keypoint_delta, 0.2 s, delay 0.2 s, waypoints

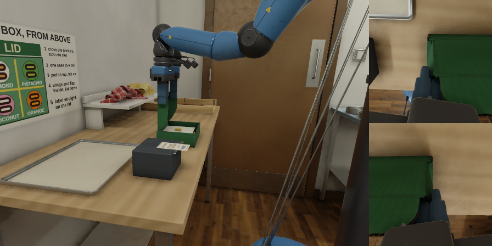R -44 131 1007, 0 100 0, -1 0 100, 5. L -74 131 844, 0 100 0, 33 0 94, 5. Base. Camera 1100, 1 24 97, 100 -3 0

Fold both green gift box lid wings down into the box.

R500501494493499496508499503 L503502507494499505505499494 B500500500
